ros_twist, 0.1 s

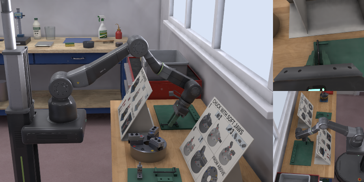R 630 -1 33, -50 0 -86, -1 100 0, 22. Base. Camera 332 -1647 805, 6 94 -33, 100 -6 1

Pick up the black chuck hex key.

twist: {linear: {x: -0.008, y: 0.000, z: -0.011}, angular: {x: 0.00, y: 0.00, z: 0.00}}
gripper: {position: 0.022}
cmd_vel: {linear: {x: 0.000, y: 0.000}, angular: {z: 0.00}}
